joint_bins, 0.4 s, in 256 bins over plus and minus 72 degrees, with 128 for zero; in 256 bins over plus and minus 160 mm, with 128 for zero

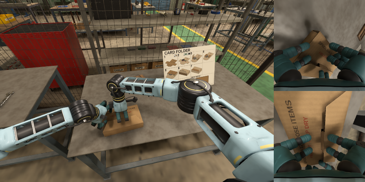R joints 80 7 -95 66 -88 86 55, 473 3 47, -18 -1 -98, -98 -7 18, 34, tips 19 -25 109, 19 25 109, -19 24 109, -19 -25 109. L joints 63 46 -82 114 -133 64 36, 500 88 59, 45 -24 -86, 67 -53 51, 41, tips 19 29 113, 19 -29 113, -19 -28 112, -19 29 113. Torso joints 680. Base. Camera 130 -15 584, 70 -13 -70, -18 -98 0

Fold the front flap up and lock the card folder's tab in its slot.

127 124 129 119 132 133 123 25 128 136 128 128 117 127 128 116 126 128 137 128 128 128 128 127 128 128 128 94 128 128 128 128 128 128 128 128 128 128 128 128 128 128 128 128
